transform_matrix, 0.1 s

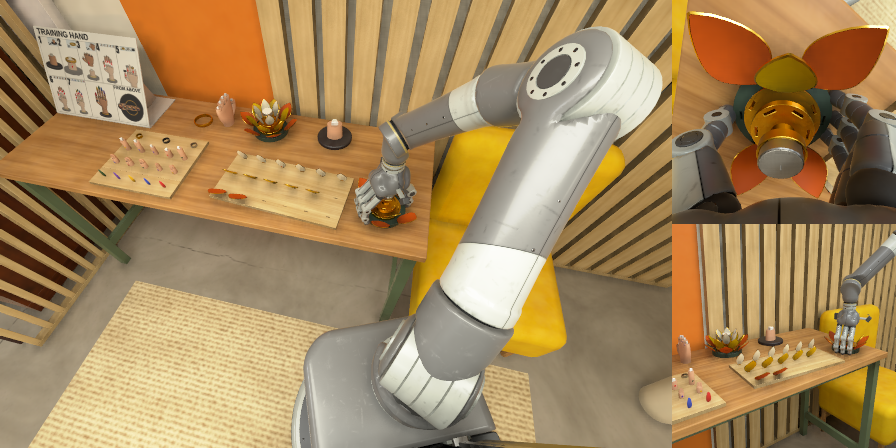R 544 -101 25, 0 0 -100, -8 100 0, 126, tips 0 -77 176, 30 64 178, 0 72 178, -30 65 178. Base. Head -10 56. Camera 10 144 772, 55 -10 -83, -17 -98 0
matrix: -0.996 -0.084 -0.002 0.544 -0.084 0.996 -0.001 -0.101 0.002 -0.001 -1.000 0.025; gripper: 0.126; thumb: 0.000 -0.077 0.176; index: 0.030 0.064 0.178; middle: 0.000 0.072 0.178; ring: -0.030 0.065 0.178
base: 0.000 0.000 0.000
head: -0.175 0.976

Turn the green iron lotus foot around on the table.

matrix: -0.994 -0.110 -0.002 0.544 -0.110 0.994 -0.002 -0.099 0.002 -0.002 -1.000 0.025; gripper: 0.111; thumb: 0.000 -0.055 0.178; index: 0.030 0.054 0.179; middle: 0.000 0.061 0.180; ring: -0.030 0.054 0.179
head: -0.177 0.976
